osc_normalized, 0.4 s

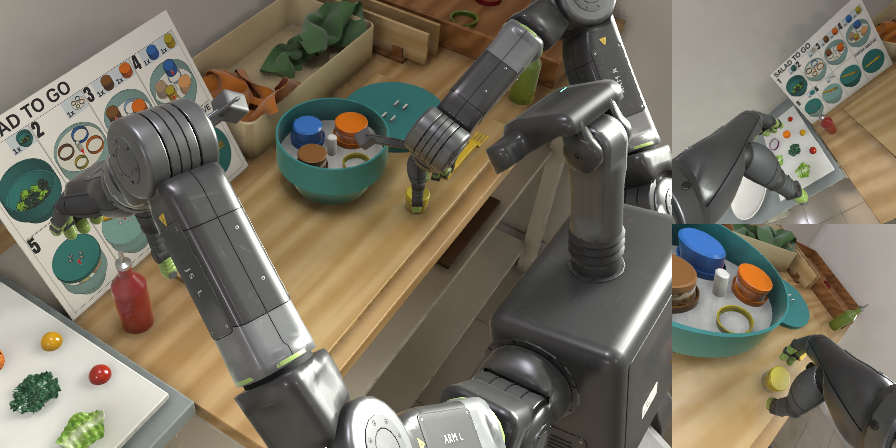R 413 -129 53, 0 0 -100, 48 -88 0, 61, tips 15 8 124, 24 85 126, 7 85 125, -10 40 66, -21 39 59. L 471 399 333, 0 0 -100, -100 0 0, 96, tips 15 12 123, 21 -106 124, 4 -106 125, -13 -107 122, -28 -104 102. Base. Camera -46 742 962, 41 -57 -71, -80 -60 2

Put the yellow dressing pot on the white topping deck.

[-0.001, 0.001, -0.046, 0.000, 0.000, 0.000, -0.28, 0.000, 0.000, 0.000, 0.000, 0.000, 0.000, 0.000, 0.000, 0.000, 0.000, 0.000, 0.000, 0.000, 0.000, 0.000, 0.000, 0.000, 0.000, 0.000, 0.000, 0.000, -1.00, 0.000, 0.000, 0.000, 0.000, 0.000, 0.000, 0.000, 0.000, 0.000, 0.000, 0.000, 0.000, 0.000, 0.000, 0.000, 0.000, 0.000, 0.000]
